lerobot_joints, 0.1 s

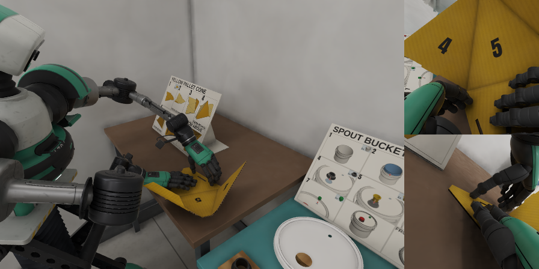R joints 80 -6 -118 100 -164 89 -65, 364 160 781, 29 4 -96, 94 17 29, 29, tips 56 104 74, 27 143 97, 4 153 103, -17 145 97, -40 122 85. L joints 64 66 -76 114 61 -43 2, 489 185 837, 12 9 -99, -67 74 -1, 86, tips 15 4 124, 20 -97 125, 4 -97 125, -12 -98 122, -28 -98 105. Torso joints 248. Base. Camera 483 -536 1392, 1 89 -46, 100 -4 -4
{"right_j1.pos": 79.8, "right_j2.pos": -6.0, "right_j3.pos": -118.3, "right_j4.pos": 100.2, "right_j5.pos": -164.3, "right_j6.pos": 89.0, "right_j7.pos": -64.8, "right_grip.pos": 30, "right_thumb_x.pos": 55.5, "right_thumb_y.pos": 104.1, "right_thumb_z.pos": 74.2, "right_index_x.pos": 26.7, "right_index_y.pos": 143.0, "right_index_z.pos": 96.9, "right_middle_x.pos": 4.0, "right_middle_y.pos": 152.8, "right_middle_z.pos": 102.5, "right_ring_x.pos": -17.1, "right_ring_y.pos": 145.2, "right_ring_z.pos": 97.2, "right_little_x.pos": -39.6, "right_little_y.pos": 122.3, "right_little_z.pos": 85.0, "left_j1.pos": 63.9, "left_j2.pos": 65.6, "left_j3.pos": -75.9, "left_j4.pos": 113.7, "left_j5.pos": 61.1, "left_j6.pos": -43.0, "left_j7.pos": 2.1, "left_grip.pos": 89, "left_thumb_x.pos": 14.8, "left_thumb_y.pos": 3.8, "left_thumb_z.pos": 124.2, "left_index_x.pos": 20.4, "left_index_y.pos": -96.6, "left_index_z.pos": 125.4, "left_middle_x.pos": 4.0, "left_middle_y.pos": -97.1, "left_middle_z.pos": 125.3, "left_ring_x.pos": -12.4, "left_ring_y.pos": -98.1, "left_ring_z.pos": 121.7, "left_little_x.pos": -27.7, "left_little_y.pos": -98.4, "left_little_z.pos": 105.5, "t1.pos": 247.8, "forward.pos": 0.0, "left.pos": 0.0, "turn_left.pos": 0.0}

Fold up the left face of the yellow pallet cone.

{"right_j1.pos": 79.3, "right_j2.pos": -3.7, "right_j3.pos": -115.7, "right_j4.pos": 101.6, "right_j5.pos": -163.3, "right_j6.pos": 88.4, "right_j7.pos": -67.2, "right_grip.pos": 26, "right_thumb_x.pos": 55.7, "right_thumb_y.pos": 104.6, "right_thumb_z.pos": 74.4, "right_index_x.pos": 26.8, "right_index_y.pos": 142.3, "right_index_z.pos": 98.5, "right_middle_x.pos": 2.2, "right_middle_y.pos": 145.1, "right_middle_z.pos": 110.2, "right_ring_x.pos": -18.1, "right_ring_y.pos": 145.2, "right_ring_z.pos": 97.1, "right_little_x.pos": -39.7, "right_little_y.pos": 122.3, "right_little_z.pos": 84.9, "left_j1.pos": 62.8, "left_j2.pos": 65.8, "left_j3.pos": -75.9, "left_j4.pos": 114.3, "left_j5.pos": 57.5, "left_j6.pos": -42.8, "left_j7.pos": 6.5, "left_grip.pos": 90, "left_thumb_x.pos": 15.3, "left_thumb_y.pos": 3.4, "left_thumb_z.pos": 124.9, "left_index_x.pos": 22.5, "left_index_y.pos": -98.3, "left_index_z.pos": 125.3, "left_middle_x.pos": 4.1, "left_middle_y.pos": -97.3, "left_middle_z.pos": 125.3, "left_ring_x.pos": -12.4, "left_ring_y.pos": -98.3, "left_ring_z.pos": 121.8, "left_little_x.pos": -27.6, "left_little_y.pos": -98.4, "left_little_z.pos": 105.8, "t1.pos": 247.1, "forward.pos": 0.1, "left.pos": -0.1, "turn_left.pos": 0.0}
